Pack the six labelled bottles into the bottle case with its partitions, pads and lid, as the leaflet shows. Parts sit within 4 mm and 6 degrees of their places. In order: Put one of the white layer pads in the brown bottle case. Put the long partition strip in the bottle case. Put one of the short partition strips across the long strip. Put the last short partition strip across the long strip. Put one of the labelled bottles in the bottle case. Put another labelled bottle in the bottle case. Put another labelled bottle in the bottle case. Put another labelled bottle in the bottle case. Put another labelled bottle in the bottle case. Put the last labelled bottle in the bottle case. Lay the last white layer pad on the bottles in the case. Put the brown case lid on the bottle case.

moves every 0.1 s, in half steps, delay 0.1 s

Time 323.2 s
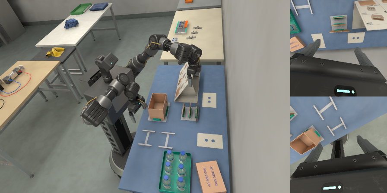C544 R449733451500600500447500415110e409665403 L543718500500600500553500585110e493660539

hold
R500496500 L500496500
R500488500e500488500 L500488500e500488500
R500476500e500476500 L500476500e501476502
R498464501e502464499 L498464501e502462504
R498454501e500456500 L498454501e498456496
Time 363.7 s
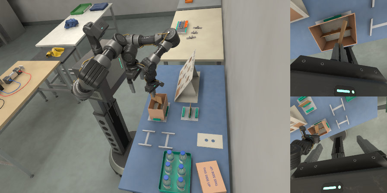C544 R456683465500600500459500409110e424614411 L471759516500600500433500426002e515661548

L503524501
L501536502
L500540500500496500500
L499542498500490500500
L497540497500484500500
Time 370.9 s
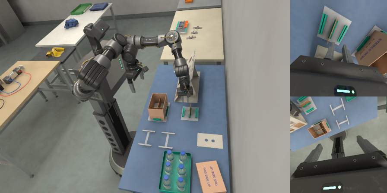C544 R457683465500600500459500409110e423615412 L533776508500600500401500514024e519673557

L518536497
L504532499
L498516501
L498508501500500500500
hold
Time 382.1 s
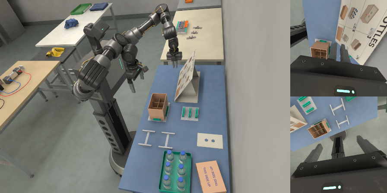C544 R457683465500600500459500409110e423615412 L519735565500600500596500471012e507647622

hold
B499500505
B497500518
L499500503 B493500536
R499498504 B490500553
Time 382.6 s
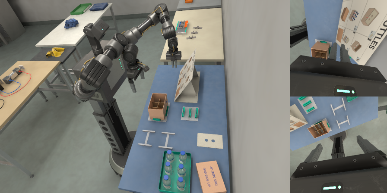C544 R459684468500600500463500407110e428615414 L516735571500600500597500475012e502647628

R498498509 B488499563
L497500507 B487499567
L499500504500498500500 B488499561
B490500549
B493500532
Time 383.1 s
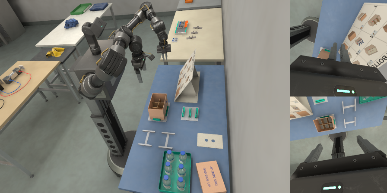C544 R464683489500600500484500401110e446615428 L498735601500600500600500497012e473647653

L502498492 B497500515
B500500513
L504500496 B501500522
R502500500 B500500527
B500500519
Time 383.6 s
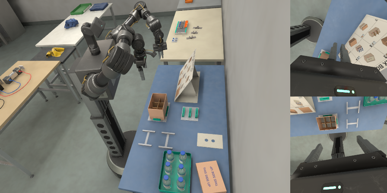C544 R467684493500600500491500400110e452615433 L492735609500600500600500504012e463647659

L498500504
L498498496
hold
hold
hold
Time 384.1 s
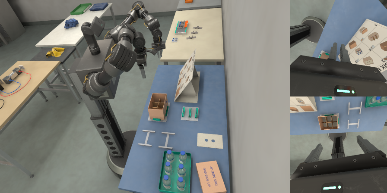C544 R467683495500600500492500400110e454615434 L491735610500600500600500506012e462647660

hold
hold
hold
hold
hold
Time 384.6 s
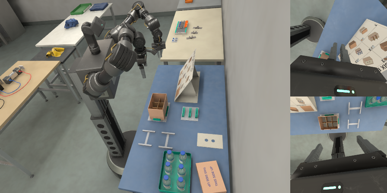C544 R467683496500600500492500400110e454615434 L491735611500600500600500505012e462647660

hold
R505518482500510500460e491500482
R510538462500522500460e480498463
R517560437500536500460e470500447
R519572419500544500460e466502441
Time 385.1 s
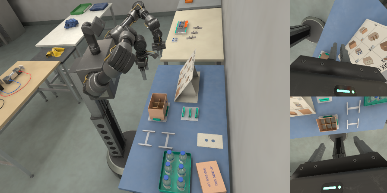C544 R468689489500600500480500402077e451615429 L491735611500600500600500505012e462647660

R520578409500550500467e475516437
R520580409500550500500e489536433
R522580413500550500500e501554432
R524582415500550498500e503564432
R524582415500550498500e501564436
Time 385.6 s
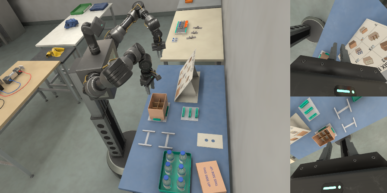C544 R473706470499600500447500415044e448621417 L491735610500600500600500505012e462647660

R524584411500550500500
R522582411500550500500
R522582411498550500500
R522580413498550498500
R524582413498552498500
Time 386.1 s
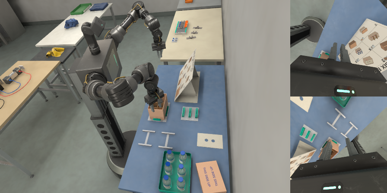C544 R478726450499600500417500444044e447637402 L491735610500600500600500505012e462647660

R522582413500550498500
R524584409500550500500e480560457
R524584409500550500500e480564461
R524582411498550498500
R522584413498550498500
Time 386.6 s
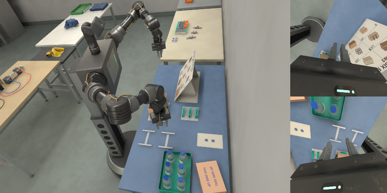C544 R483746429499600501402499482044e443652391 L491735610500600500600500505012e462647660

R524582413498550498500
R523578419500548498500
R521572425500544498500
R516564447500532498500e496548490
R511556470500518500500e502542496
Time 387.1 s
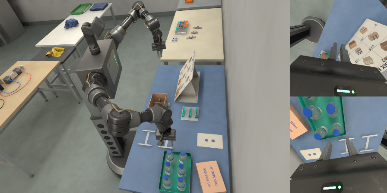C544 R488764410500600500402500520044e440666386 L491735610500600500600500505012e462647660

R504542490e506534500
R502530500
R502512502
hold
hold
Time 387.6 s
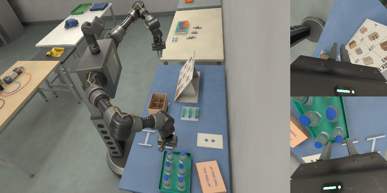C544 R489772407499600500403499525044e441673385 L491735610500600500600500505012e462647660

hold
R500514502
R500528502500500498500
R500538502
R502534500
R500528500
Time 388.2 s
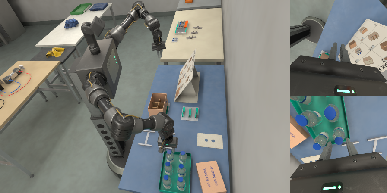C544 R489777408500600500403500525044e441675386 L491735610500600500600500505012e462647660

R500518500
R500510500
R500502500
hold
R500498500500500500460
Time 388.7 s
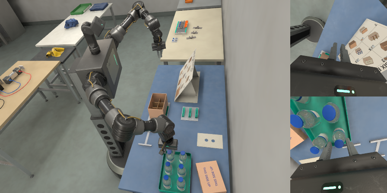C544 R489781408500600500403500525044e442677386 L491735610500600500600500505012e462647660

R500500500500500500460
R500500500500500500460
R500500500500500500464
hold
hold
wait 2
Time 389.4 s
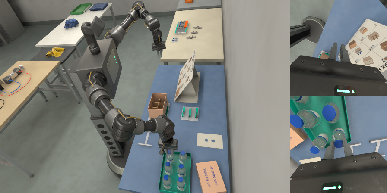C544 R489781407500600500403500525027e442677386 L491735610500600500600500505012e462647660

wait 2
R500474500
R500450502
R500428510
R495426524500504500500
R492432552500516500500
R489444578500532500500e519468517
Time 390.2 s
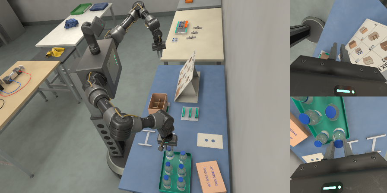C544 R489770409501600500403501526027e440672385 L491735610500600500600500505012e462647660

R486458601500540502500
R483464611500542502500
R483466617500542502500
R483466617500544500500
R483468617500544500500e560478557
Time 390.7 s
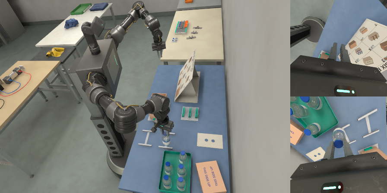C544 R486760431500600500415500553027e448667391 L491735610500600500600500505012e462647660

R483468621502544500500e563462571
R485468619502542500500e565452581
R485466617500542500500e562454587
R483466617500542500500e560466591
R483468619500544500500e556474596
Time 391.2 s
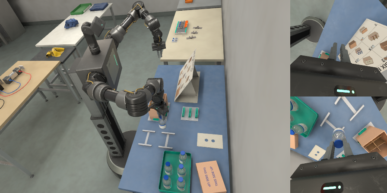C544 R482751462500600500441500581027e465657412 L491735610500600500600500505012e462647660

R483468617502544500500e550474600
R481470617500542500500e546474604
R481470617500542500500e540474608
R481474619500542500500e535480612
R483476619502544500500e529482613
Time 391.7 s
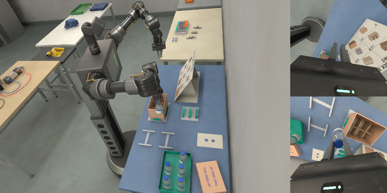C544 R478745487500600499468501595027e475652431 L491735610500600500600500505012e462647660

R483480621502544500500e523486615
R483486619500544500500e517488619
R483492619500542500500e505478624
R485496617500542500500e497478622
R485500611502538498500e495492612
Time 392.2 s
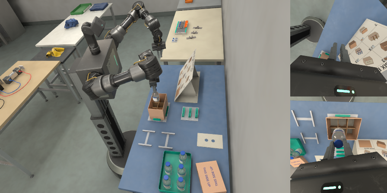C544 R475741515500600499503501600027e480648460 L491735610500600500600500505012e462647660

R488512586502530498500e499514584
R492522554502518500500e502522554
R497530520500510500500
R502524504
R502514498
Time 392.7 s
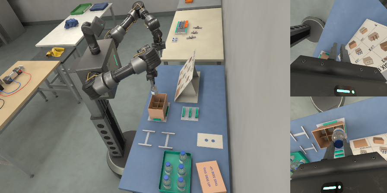C544 R472745533500600500525500597027e480650478 L491735611500600500600500505012e462647660

hold
R498500500
hold
hold
R502504496504500504500
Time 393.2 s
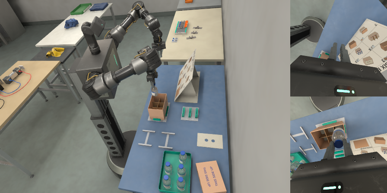C544 R473747533500600500525500597027e480652478 L491735610500600500600500505012e462647660

R502510492508498506500
R504518492
R502526494504500502500
R498536502502500502500
R494544508
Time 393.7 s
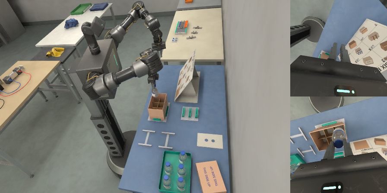C544 R473750532498600503525497597027e482655475 L491735610500600500600500505012e462647660

R494546512
R494546508
R498542504500500498500
R498536502498500498500
R498532502494500496500
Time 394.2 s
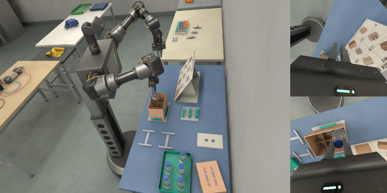C544 R472761534497600503525497597027e483664477 L491735610500600500600500505012e462647660

R496528502490500494500
R498518502
hold
hold
hold
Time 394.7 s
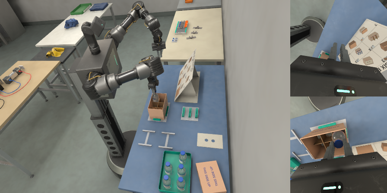C544 R472767534500600499525501597027e483667483 L491735611500600500600500505012e462647660

hold
hold
R498520500
R500542500
R498556500
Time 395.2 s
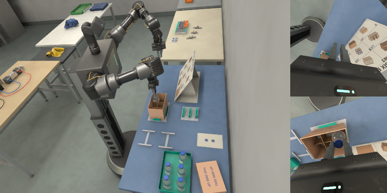C544 R472769534500600499525501597027e483670483 L491735610500600500600500505012e462647660

R500552500
R498540500e500528508
R500528498e500518508 Le500496500
R500514500e500504504
R500508500500500500515e500504502
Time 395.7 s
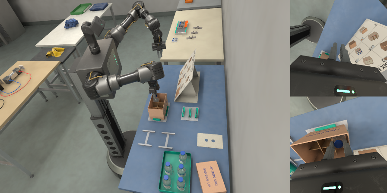C544 R472778534500600499525501597027e483676485 L491735610500600500600500505012e462646660

R500502500500500500506
hold
hold
hold
hold
